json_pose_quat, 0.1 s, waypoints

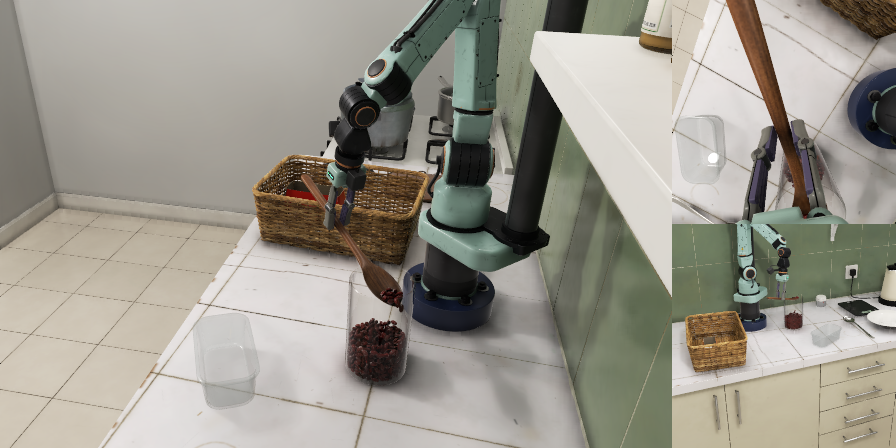R 210 -72 211, -2 -23 -97, -100 7 0, 17. Camera 695 599 634, -52 -72 -47, -82 57 3
{"arm": {"position": [0.210, -0.072, 0.211], "rotation": [0.085, 0.677, -0.727, 0.080], "gripper": 0.017}}

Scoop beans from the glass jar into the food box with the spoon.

{"arm": {"position": [0.210, -0.089, 0.195], "rotation": [0.016, 0.682, -0.731, 0.015], "gripper": 0.000}}
